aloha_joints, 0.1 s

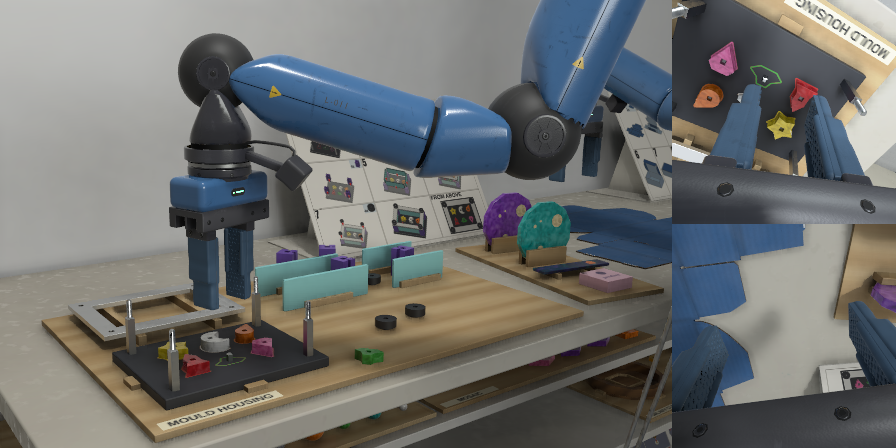R joints 8 11 103 0 -114 -8, 486 -271 141, 0 0 -100, 0 100 0, 94. L joints 53 14 93 0 -107 -39, 344 569 108, 0 0 -100, -24 97 0, 36. Torso joints 793. Base. Camera -318 960 345, 76 -62 -21, -63 -77 1
[0.928, 0.248, 1.618, 0.000, -1.862, -0.688, 0.38, 0.137, 0.189, 1.806, 0.000, -1.995, -0.137, 1.00, 0.793, 0.000, 0.000, 0.000]

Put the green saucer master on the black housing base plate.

[0.889, 0.100, 1.815, -0.001, -1.911, -0.475, 0.35, 0.138, 0.189, 1.807, 0.000, -1.996, -0.138, 1.00, 0.793, 0.000, 0.000, 0.000]
